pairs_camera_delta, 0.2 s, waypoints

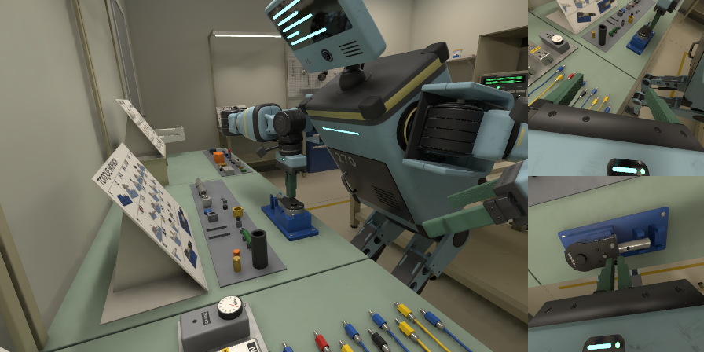R 82 50 810, 5 95 29, -36 -26 90, 7. L 263 52 383, -53 41 74, 72 -23 65, 110. Base. Camera 368, -6 -96 -28

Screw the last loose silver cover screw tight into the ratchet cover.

R: position x=+0 y=+2 z=-2 rotation rx=+1.3 ry=+21.5 rz=+6.4 grip=-7 | L: position x=+0 y=+0 z=+0
